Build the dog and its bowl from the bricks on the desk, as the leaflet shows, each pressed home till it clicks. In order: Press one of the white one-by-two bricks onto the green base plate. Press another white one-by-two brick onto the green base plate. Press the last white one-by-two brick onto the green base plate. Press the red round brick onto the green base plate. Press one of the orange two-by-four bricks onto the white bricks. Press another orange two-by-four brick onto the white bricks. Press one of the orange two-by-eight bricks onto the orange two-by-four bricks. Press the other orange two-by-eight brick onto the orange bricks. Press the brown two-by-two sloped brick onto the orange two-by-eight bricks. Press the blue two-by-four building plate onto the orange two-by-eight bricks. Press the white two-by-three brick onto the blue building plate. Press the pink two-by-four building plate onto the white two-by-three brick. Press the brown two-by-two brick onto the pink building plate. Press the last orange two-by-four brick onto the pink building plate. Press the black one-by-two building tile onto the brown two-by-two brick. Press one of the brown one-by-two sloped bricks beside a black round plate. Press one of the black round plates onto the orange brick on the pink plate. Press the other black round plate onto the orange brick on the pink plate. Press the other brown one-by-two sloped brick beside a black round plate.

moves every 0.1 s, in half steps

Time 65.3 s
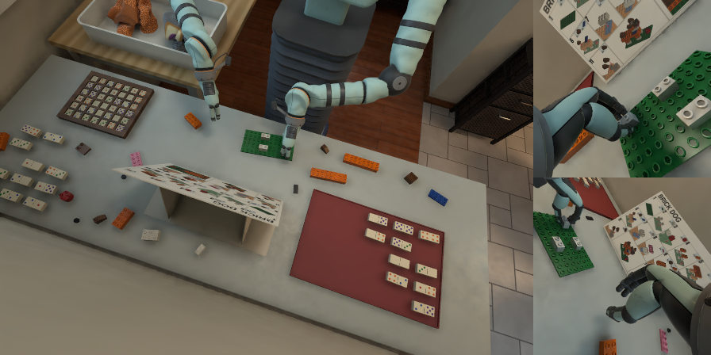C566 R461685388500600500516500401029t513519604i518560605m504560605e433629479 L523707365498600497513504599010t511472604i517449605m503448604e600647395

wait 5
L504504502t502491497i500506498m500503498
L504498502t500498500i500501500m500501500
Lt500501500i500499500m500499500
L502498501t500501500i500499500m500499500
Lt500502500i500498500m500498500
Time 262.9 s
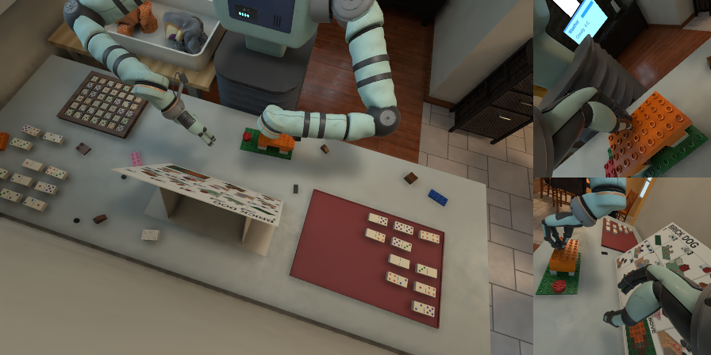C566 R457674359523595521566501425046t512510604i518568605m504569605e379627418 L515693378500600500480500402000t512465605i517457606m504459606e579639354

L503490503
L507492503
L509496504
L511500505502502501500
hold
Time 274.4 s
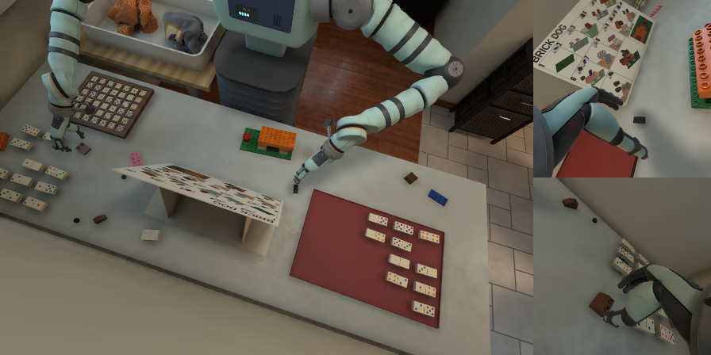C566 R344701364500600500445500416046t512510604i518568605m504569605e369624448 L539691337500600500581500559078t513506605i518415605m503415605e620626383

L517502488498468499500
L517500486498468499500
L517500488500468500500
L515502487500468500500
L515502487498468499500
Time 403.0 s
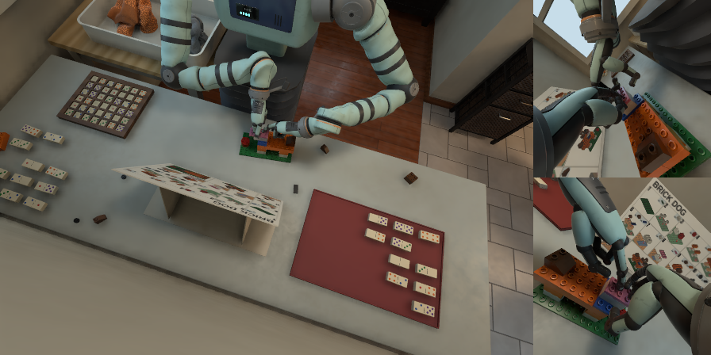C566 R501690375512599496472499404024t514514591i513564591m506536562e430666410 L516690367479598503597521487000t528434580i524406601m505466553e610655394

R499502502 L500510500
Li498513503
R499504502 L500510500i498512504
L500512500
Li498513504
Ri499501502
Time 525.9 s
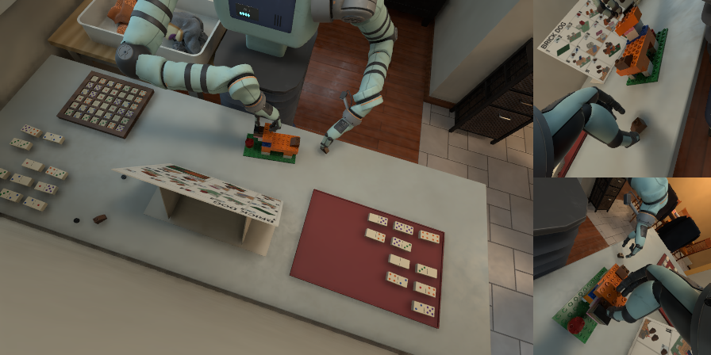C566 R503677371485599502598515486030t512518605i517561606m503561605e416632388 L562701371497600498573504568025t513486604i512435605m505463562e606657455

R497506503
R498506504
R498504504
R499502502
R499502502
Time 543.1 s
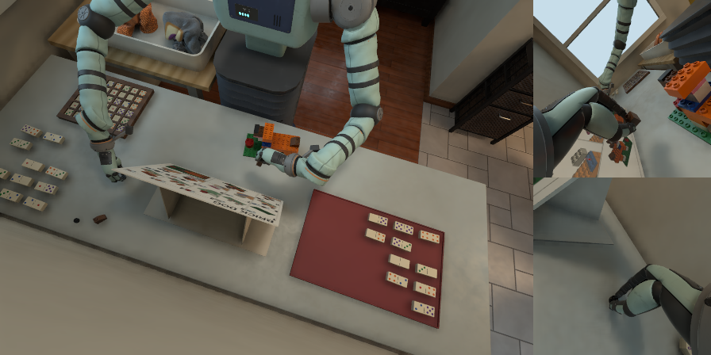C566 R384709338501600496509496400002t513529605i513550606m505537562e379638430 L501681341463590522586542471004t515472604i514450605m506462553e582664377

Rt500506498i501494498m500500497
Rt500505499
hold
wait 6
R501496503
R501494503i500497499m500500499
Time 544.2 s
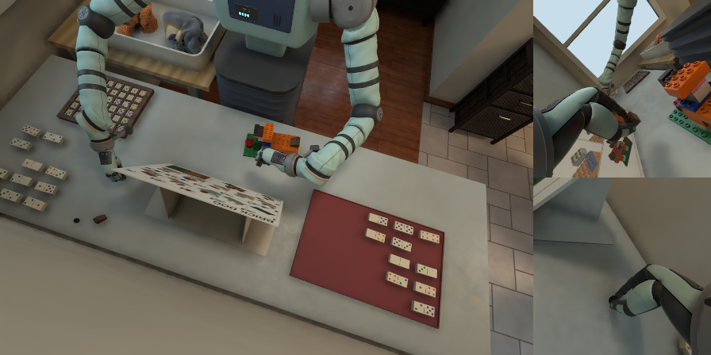C566 R384709338501600497509497400000t513530605i513548605m505537559e379638430 L501681341463590522586542471004t514472604i514450605m506462553e582664377

R502492501t500503499
R502490501
Rm500500501
Ri500498500
Rt500502500
hold
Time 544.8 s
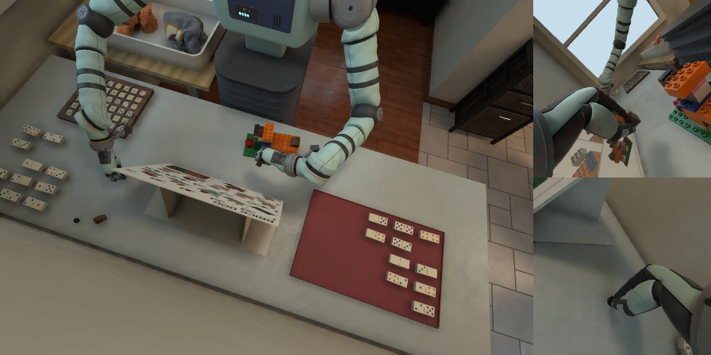C566 R384708338501600497509496400000t513533604i514546605m505537559e378638430 L501681341463590522586542471004t514472604i514450605m506462553e582664377

hold
Ri500499500
hold
Rt500501500
Ri500499500
Rm500500501
hold
Rt500501500i500498500
hold
Rt500502499
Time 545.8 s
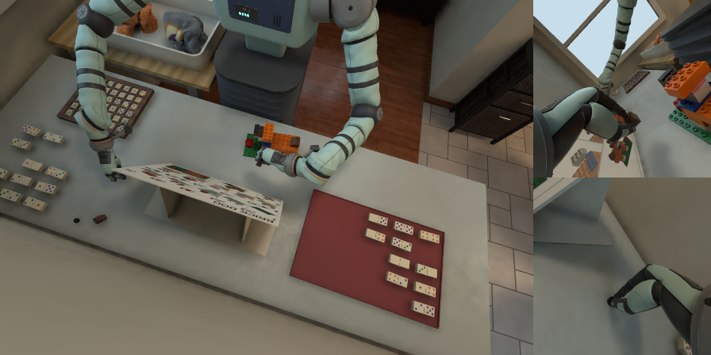C566 R384708338501600497509496400000t513533604i514545606m505537560e378638430 L501681341463590522586542471004t514472604i514450605m506462553e582664377

hold
Rt500497501i500505501
Rt499483503i498520502
Rt500474503i498534501m500500501
Rt501466499i500534498m500500502
Rt501472497i500522497
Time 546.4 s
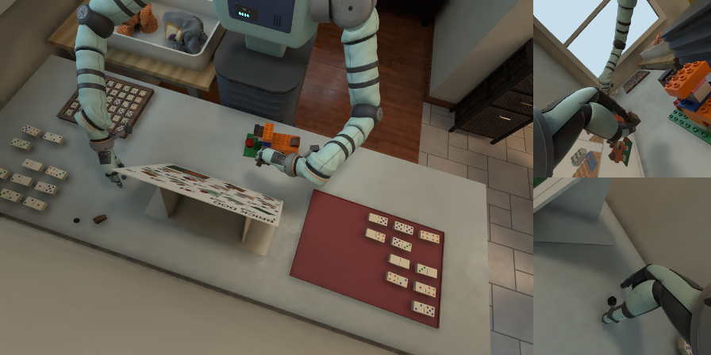C566 R384708338501600497509497400041t513504607i512579606m505537562e378638430 L501681341463590522586542471004t514472604i514450605m506462553e582664377

Rt500480496i501514497
hold
hold
hold
Rt500504501i500496501
Rt500508500i499491497
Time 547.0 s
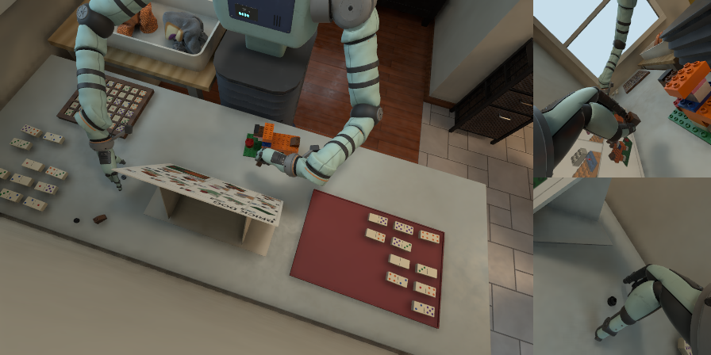C566 R384708338501600497509496400058t513491604i513586605m505537562e378638430 L501681341463590522586542471004t514472604i514450605m506462553e582664377

Rt500511496i500488491
Rt500513489i500490488
Rt500512487i501491488
Rt501511490i501490494
Rt501511495i501490497
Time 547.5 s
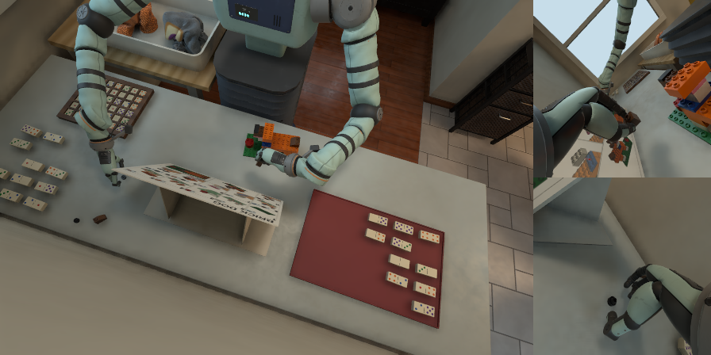C566 R384708338501600497509496400032t513508594i513568593m505537562e378638430 L501681341463590522586542471004t514472604i514450605m506462553e582664377

Rt501510498i500495499
Rt500504500i500495500
Rt500501500
hold
Rt500501500
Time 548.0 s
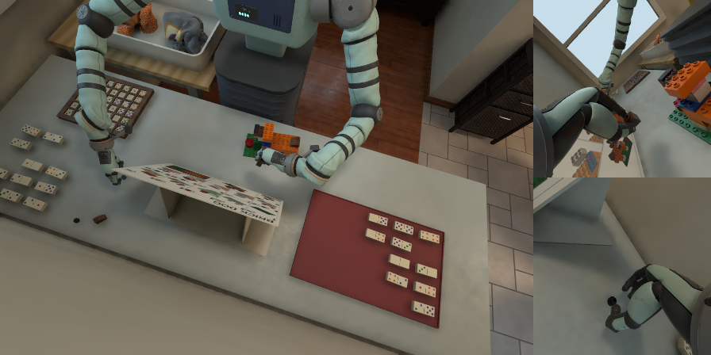C566 R384708338501600497509496400018t514518591i514559591m505537562e378638430 L501681341463590522586542471004t514472604i514450605m506462553e582664377

Rt500499500i500499500
Rt500502499i501496499m500500499
Rt500503500i500499500m500500501
Rt500503499i500498499m499500500
Rt500501500i499502500m500500501
hold
R501498503i500502501
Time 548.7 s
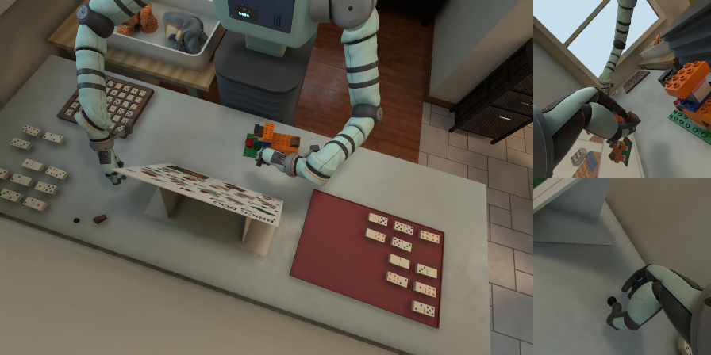C566 R384708338501600497509496400014t514520590i514558591m505537563e378638430 L501681341463590522586542471004t514472604i514450605m506462553e582664377

R501502503
R502504501
R502504501
R502504501
R500510500
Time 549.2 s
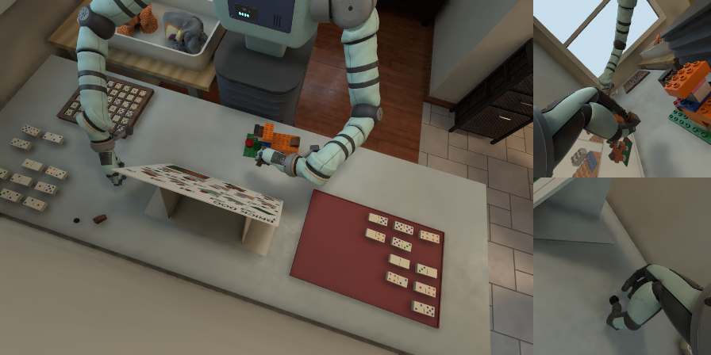C566 R384710337501600497509496400015t514520590i514559592m505537563e379639430 L501681341463590522586542471004t514472604i514450605m506462553e582664377

R500512500
R500508500
R500504500
hold
Lt500486495i502516493
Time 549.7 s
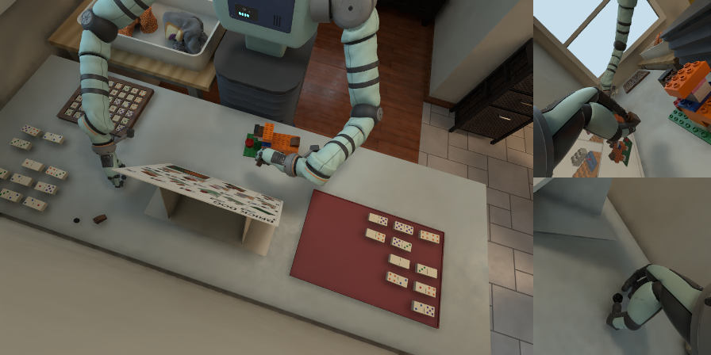C566 R384713337501600497509497400015t514520590i514559592m505537563e380640429 L501681341463590522586542471004t514472604i514450605m506462553e582664377

hold
hold
hold
hold
hold
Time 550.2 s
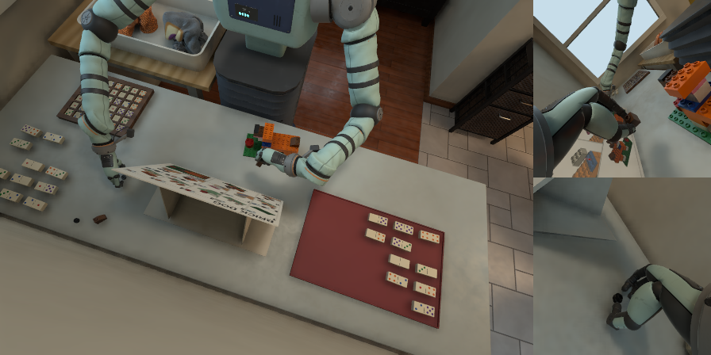C566 R384713337501600497509496400015t514520590i514559592m505537563e380640429 L501681341463590522586542471004t513473604i514451605m506462553e582664377

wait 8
Lt501484495i502514494
R501498503
R501500503
hold
R501500503
hold
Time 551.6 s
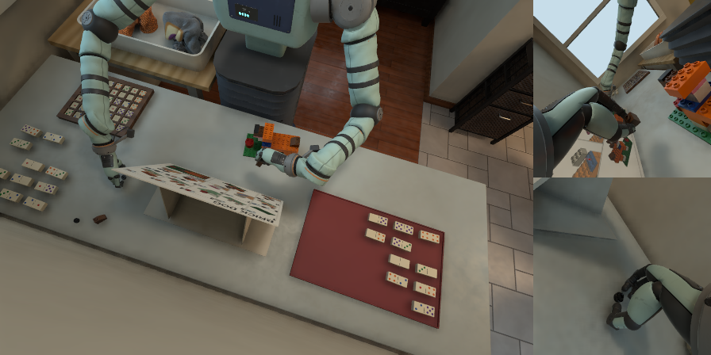C566 R384714337501600497509496400015t514520590i514559592m505537563e380641429 L501681341463590522586542471004t513473604i514450605m506462553e582664377

R504500502
hold
R501500503
hold
R502496501
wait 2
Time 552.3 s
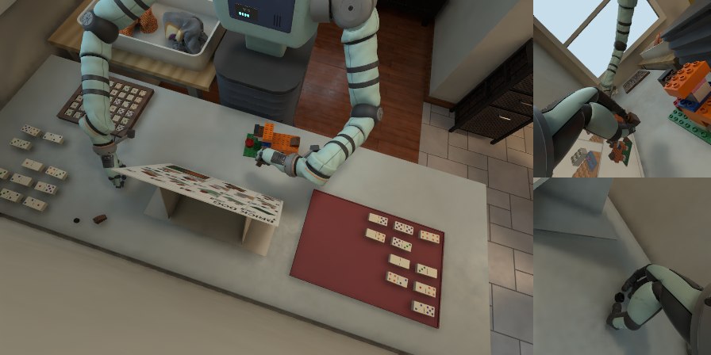C566 R384714337501600497509496400015t514520590i514558592m505537563e381641428 L501681341463590522586542471004t513473604i514450605m506462553e582664377

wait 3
Rt500502500i500498500
Rt500505500i500495500
hold
R501498503t501503500i501495500
Rt501502500i501495500
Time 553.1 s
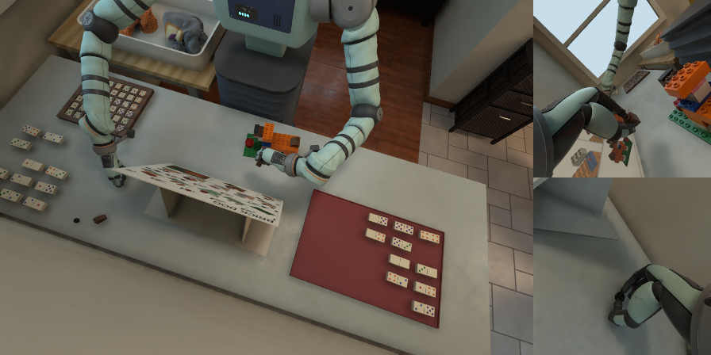C566 R384714337501600496509496400007t514525590i515553592m505537563e381641428 L501681341463590522586542471004t513473604i514450605m506462553e582664377

Ri501495500
Ri500497500
R501500503t500500499i500499499m500500499
Rt500501499i500498499m500500497
R501498503t500502499i500497499
Rm500500497
Rt500502499m500500497
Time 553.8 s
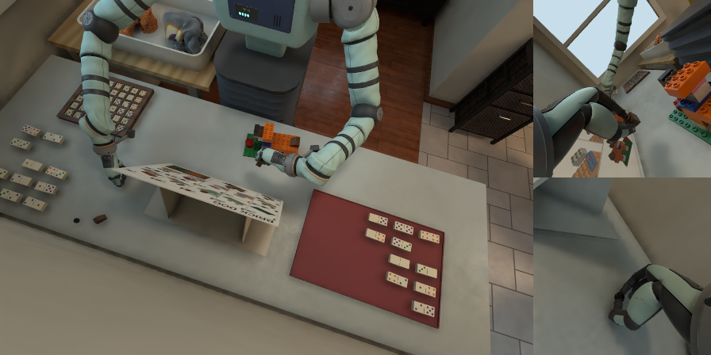C566 R384714337501600497509496400005t515526590i515550591m505537559e381641428 L501681341463590522586542471004t513473604i514450605m506462553e582664377

R502500501
hold
Rt500502500m500500498
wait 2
R501496503
R501494503
R502492501
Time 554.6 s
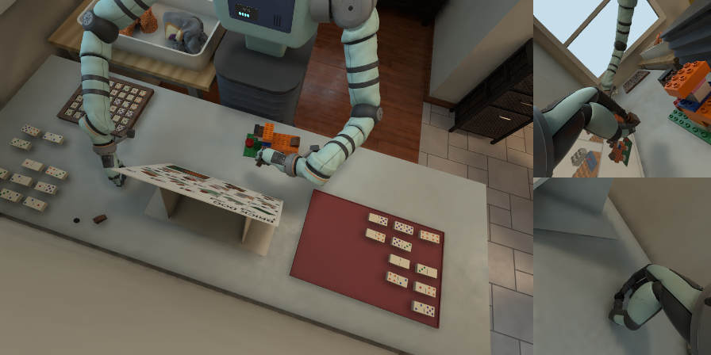C566 R384714337501600497509497400005t515526590i515550592m506537556e380641428 L501681341463590522586542471004t513473604i514450605m506462553e582664377

R502490501
Rt500503499i501496499
hold
hold
hold
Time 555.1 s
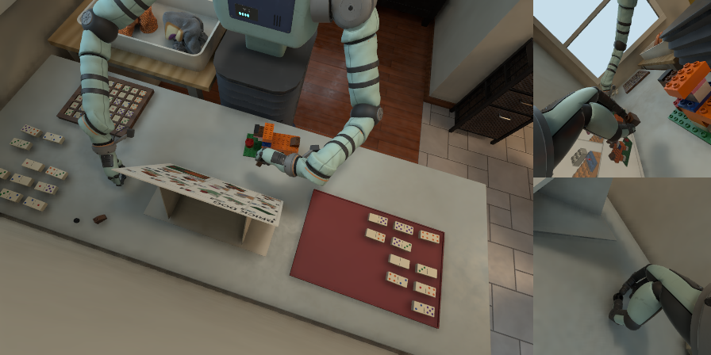C566 R384713337501600497509496400005t515526590i516549592m506537556e380640429 L501681341463590522586542471004t513473604i514450605m506462553e582664377

hold
hold
hold
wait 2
R509494515
R518490528499498502500
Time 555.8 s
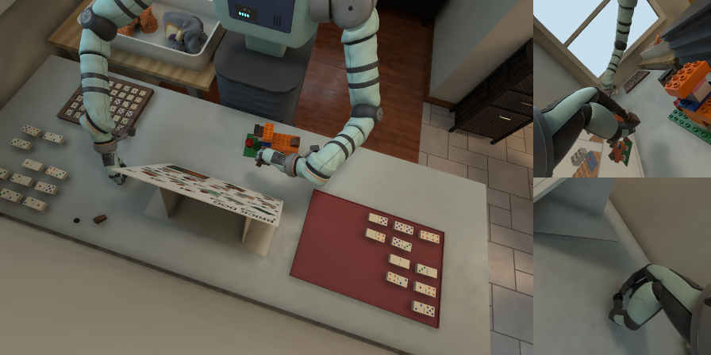C566 R385713339501600497509497400005t514526590i516549592m506537556e380640430 L501681341463590522586542471004t513473604i514450605m506462553e582664377

R530488545500490500500
R546490558500482500500
R556494565498476499500
R561496568501470498500
R561496568501468498500
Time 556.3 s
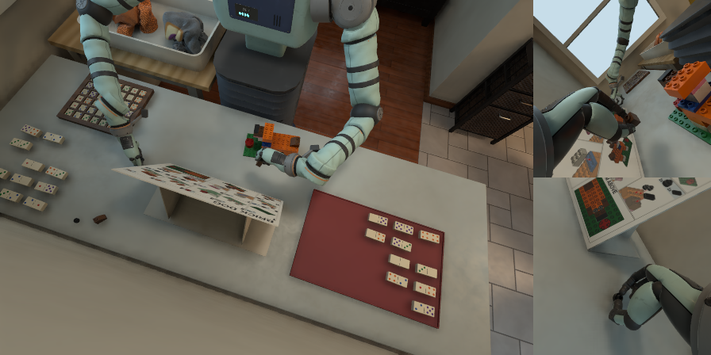C566 R398711355501600496529496404005t514526590i516549592m506537556e375637441 L501681341463590522586542471004t513473604i514450605m506462553e582664377

R562496566501468498500
R563496555501468498500
R565496541501468498500
R566496524501468498500
R568496511500466500500
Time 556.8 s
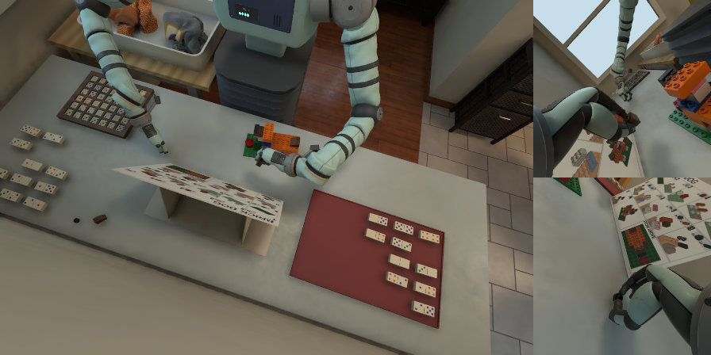C566 R415711366502600496556496417005t514526590i516549592m506537556e373635446 L501681341463590522586542471004t513473604i514450605m506462553e582664377

R568496505500468500500
R568496505503468499500 Lt502484495i502514495
R569496503501468498500
R567496502500468500500
R566496504500468500500
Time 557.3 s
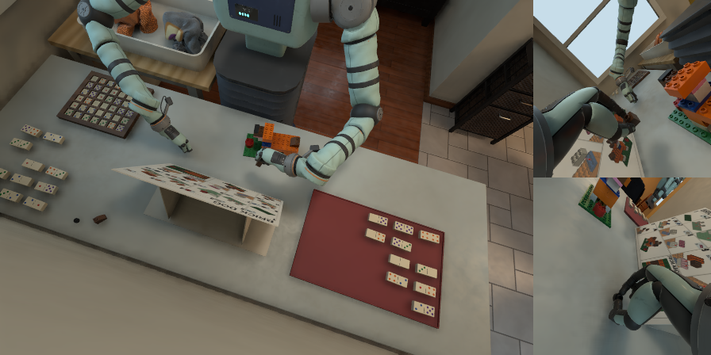C566 R432711366503600497577496436005t514526590i516549592m506537556e376638437 L501681341463590522586542471004t514472604i513449605m506462553e582664377

R566496504500468500500
R566496504500470500500
R566496504500470500500
R564496505500470500500
R557494504501472498500
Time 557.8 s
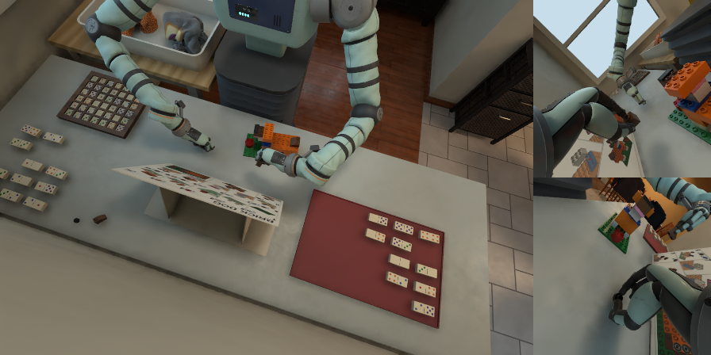C566 R452711367504600498593496463005t514526590i516549592m506537556e382642426 L501681341463590522586542471004t514472604i513449605m506462553e582664377

R542494504501480498500
R525496503500488500500
R512498503
hold
hold
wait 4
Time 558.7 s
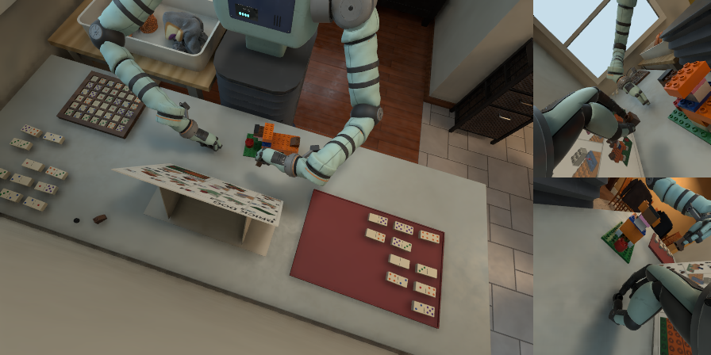C566 R457710367504600499596496471005t514526590i516549592m506537556e385644422 L501681341463590522586542471004t514472604i513449605m506462553e582664377

Rt501504499i500498499
R502496501
R505490502500496500500
R510482502500492500500
R519468502500484500500
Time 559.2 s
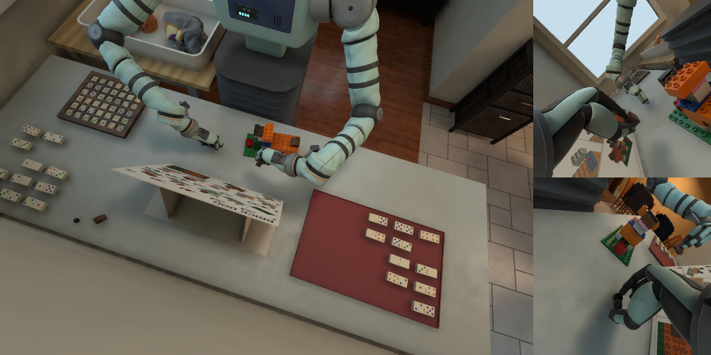C566 R458709367504600499596496474004t515526591i515549592m506537556e385643421 L501681341463590522586542471004t514472604i513449605m506462553e582664377

R527454504500476500500
R531444503500470500500
R536440503500468500500
R536438503500468500500
R536440503500468500500
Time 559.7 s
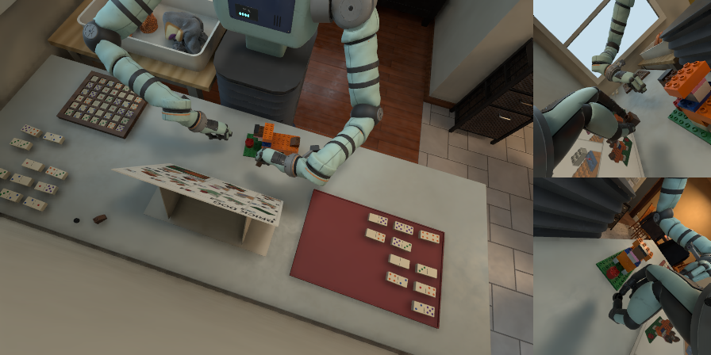C566 R467693367504600500600496504004t515527591i515549592m506537556e388636411 L501681341463590522586542471004t514472604i513449605m506462553e582664377

R540450503499468502500i501496498
R545460507496470505500
R548470511493472506500
R551476513492470507500
R553480513492470507500
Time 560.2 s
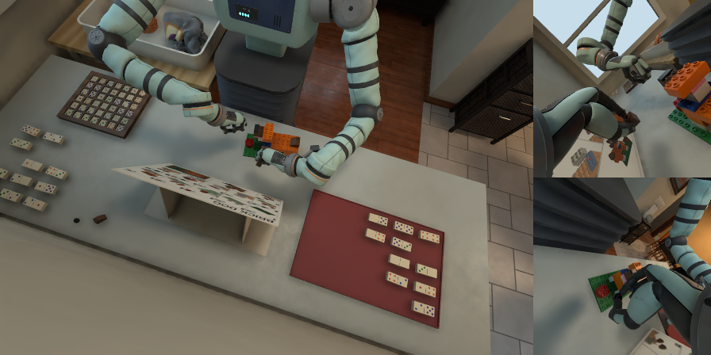C566 R480684369499600495594503533003t515526591i516548591m506537556e397631399 L501681341463590522586542471004t514472604i513449605m506462553e582664377

R553480513490472507500
R551480513490472508500 Lt501485495
R551480513490470508500
R551480513490470507500
R551482514490472507500
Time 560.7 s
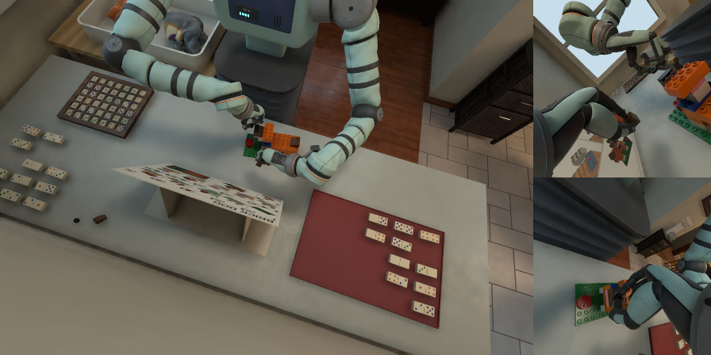C566 R495679371494599485581513557003t515526591i516547591m506537556e411627388 L501681341463590522586542471004t514472604i513449605m506462553e582664377

R552490511492476507500
R554500507493482506500
R542510504497490503500
R529514500
R513508500
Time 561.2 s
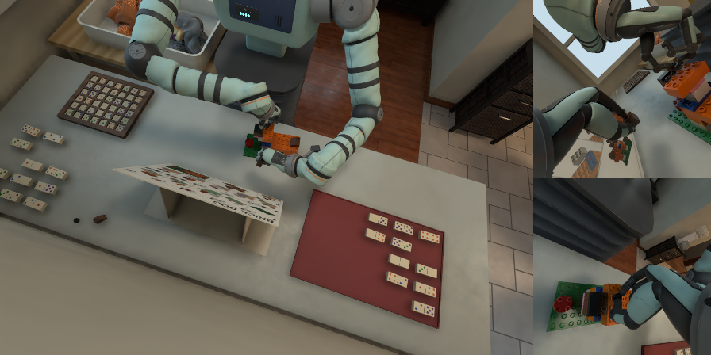C566 R506681372492598481574519565003t515526591i516547591m506537556e425626382 L501681341463590522586542471004t514472604i513449605m506462553e582664377

hold
R498498504498500499500
hold
hold
hold
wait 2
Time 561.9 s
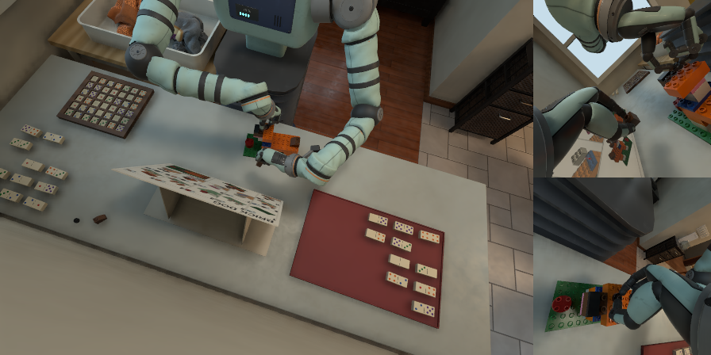C566 R506682372493598480574519565003t515526591i516547591m506537556e425627382 L501681341463590522586542471004t514472604i513449605m506462553e582664377

R497498503
hold
hold
Lt500485495i503516494
hold
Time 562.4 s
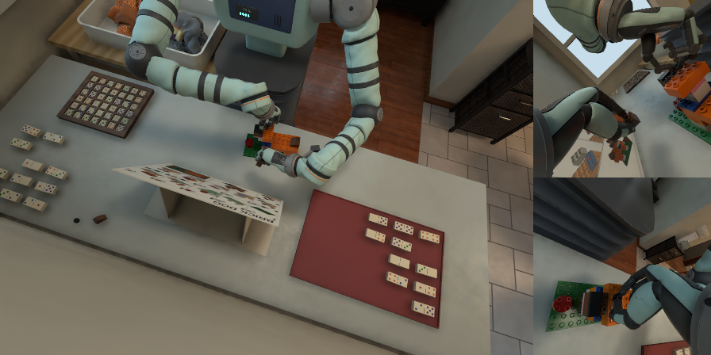C566 R506682372493598480574519565003t515526591i516547591m506537556e425627383 L501681341463590522586542471004t513472604i514449605m506462553e582664377

hold
hold
hold
hold
hold
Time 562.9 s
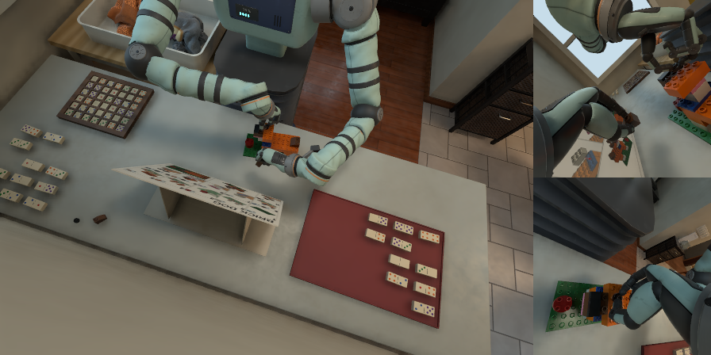C566 R506682372493598480574519565003t515526591i516547591m506537556e425627383 L501681341463590522586542471004t512472604i515450605m506462553e582664377

R500500504493500506500
R500502504489500510500 Lt503485495i501515494
R500502504490500508500
R500502504493500506500
hold
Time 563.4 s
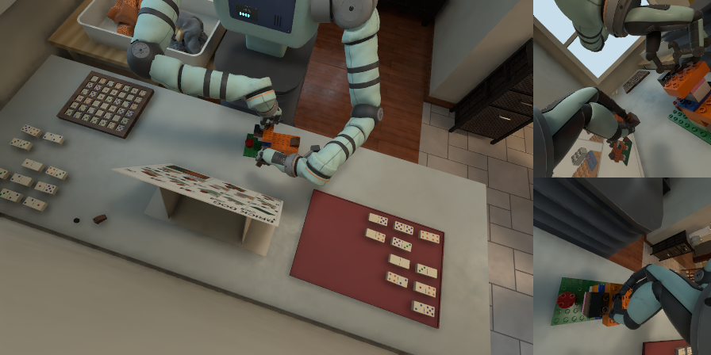C566 R506683372486595473572528563003t515526591i516547591m506537556e427625381 L501681341463590522586542471004t513472604i513450605m506462553e582664377

R497500503499500502500
hold
hold
hold
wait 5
R497498501504500495500
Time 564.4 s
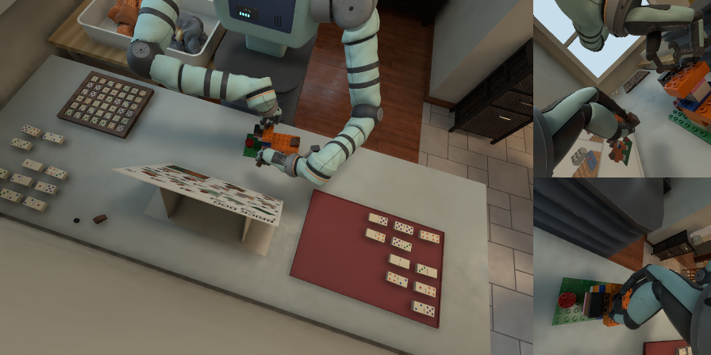C566 R506683372486596474572528564003t515526591i516547591m506537556e427624381 L501681341463590522586542471004t513472604i513450605m506462553e582664377

R497496501509500489500
R497496501511500485500
R497498501510500487500
R499500502508500493500
hold
